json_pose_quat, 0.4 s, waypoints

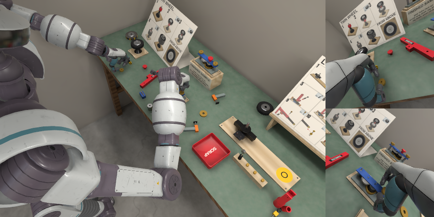R 672 90 912, -1 -1 -100, 96 29 -1, 15, tips 24 34 133, 26 83 135, 9 54 92. L 511 473 872, -1 0 -100, -96 -27 1, 14, tips 24 -34 134, 26 -82 135, 9 -55 93. Base. Camera 152 -546 1855, 33 50 -80, 84 -55 0
{"right": {"position": [0.672, 0.090, 0.912], "rotation": [0.000, -0.598, -0.802, 0.005], "gripper": 0.015, "thumb": [0.024, 0.034, 0.133], "index": [0.026, 0.083, 0.135], "middle": [0.009, 0.054, 0.092]}, "left": {"position": [0.511, 0.473, 0.872], "rotation": [0.004, 0.798, -0.603, -0.001], "gripper": 0.014, "thumb": [0.024, -0.034, 0.134], "index": [0.026, -0.082, 0.135], "middle": [0.009, -0.055, 0.093]}, "base": [0.000, 0.000, 0.000]}

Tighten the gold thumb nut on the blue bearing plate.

{"right": {"position": [0.666, 0.077, 0.912], "rotation": [-0.003, -0.598, -0.802, 0.003], "index": [0.026, 0.082, 0.135], "middle": [0.009, 0.054, 0.093]}, "left": {"position": [0.510, 0.473, 0.872], "middle": [0.009, -0.055, 0.092]}}
